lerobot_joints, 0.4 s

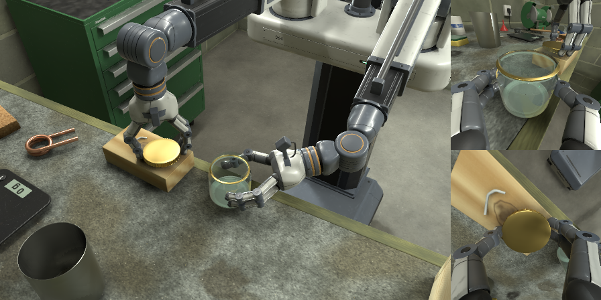R joints -1 96 229 0 -96 -135, 696 -162 61, 0 0 -100, -72 70 0, 71, tips 0 -45 146, 12 42 146, -12 45 146. L joints 2 72 77 89 -50 -13, 678 2 38, 63 -75 -21, -77 -64 0, 76, tips 0 48 145, 12 -46 146, -12 -45 146. Torso joints 703. Camera 1131 292 645, -60 -40 -69, -54 84 -1
{"right_j1.pos": -0.7, "right_j2.pos": 95.6, "right_j3.pos": 228.7, "right_j4.pos": 0.0, "right_j5.pos": -95.7, "right_j6.pos": -135.1, "right_grip.pos": 56, "right_thumb_x.pos": 0.0, "right_thumb_y.pos": -44.8, "right_thumb_z.pos": 145.5, "right_index_x.pos": 11.5, "right_index_y.pos": 42.1, "right_index_z.pos": 146.4, "right_middle_x.pos": -11.5, "right_middle_y.pos": 44.7, "right_middle_z.pos": 146.3, "left_j1.pos": 1.8, "left_j2.pos": 72.1, "left_j3.pos": 77.1, "left_j4.pos": 89.0, "left_j5.pos": -50.1, "left_j6.pos": -13.5, "left_grip.pos": 60, "left_thumb_x.pos": 0.0, "left_thumb_y.pos": 47.7, "left_thumb_z.pos": 145.2, "left_index_x.pos": 11.5, "left_index_y.pos": -45.8, "left_index_z.pos": 146.4, "left_middle_x.pos": -11.5, "left_middle_y.pos": -45.0, "left_middle_z.pos": 146.1, "t1.pos": 703.2}

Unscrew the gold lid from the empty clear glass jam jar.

{"right_j1.pos": -0.7, "right_j2.pos": 95.5, "right_j3.pos": 228.4, "right_j4.pos": -0.1, "right_j5.pos": -95.6, "right_j6.pos": -135.1, "right_grip.pos": 60, "right_thumb_x.pos": 0.0, "right_thumb_y.pos": -47.9, "right_thumb_z.pos": 145.5, "right_index_x.pos": 11.5, "right_index_y.pos": 45.0, "right_index_z.pos": 146.5, "right_middle_x.pos": -11.5, "right_middle_y.pos": 47.8, "right_middle_z.pos": 146.5, "left_j1.pos": 1.8, "left_j2.pos": 72.2, "left_j3.pos": 77.0, "left_j4.pos": 89.0, "left_j5.pos": -50.1, "left_j6.pos": -13.5, "left_grip.pos": 49, "left_thumb_x.pos": 0.0, "left_thumb_y.pos": 11.0, "left_thumb_z.pos": 137.4, "left_index_x.pos": 11.5, "left_index_y.pos": -15.9, "left_index_z.pos": 140.6, "left_middle_x.pos": -11.5, "left_middle_y.pos": -14.1, "left_middle_z.pos": 140.7, "t1.pos": 703.2}
